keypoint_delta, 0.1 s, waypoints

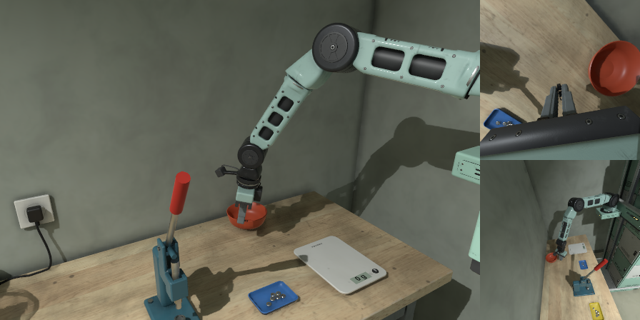R 0 548 945, -15 98 12, 12 -10 99, 9. Camera 663, 0 36 93, 100 1 0

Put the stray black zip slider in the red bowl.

R513499576496497515495498497
